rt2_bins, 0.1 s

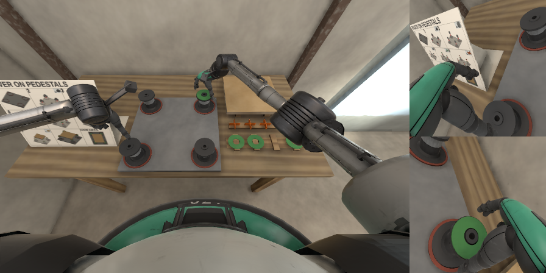R 657 2 101, 1 -1 -100, 71 71 0, 96, tips 15 -12 123, 23 106 124, 6 107 125, -10 40 66, -21 39 60. L 382 312 175, 0 0 -100, -64 -77 0, 96, tips 15 12 123, 24 -104 125, 6 -106 125, -10 -40 66, -22 -40 59. Base. Head 0 55. Camera 97 0 577, 52 0 -85, 0 -100 0

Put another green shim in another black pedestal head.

0 128 127 135 129 129 128 1 128 128 128 128 128 128 128 128 128 128 128 128 128 128 128 128 128 128 128 128 128 0 128 128 128 128 128 128 128 128 128 128 128 128 128 128 128 128 128 128 128 128
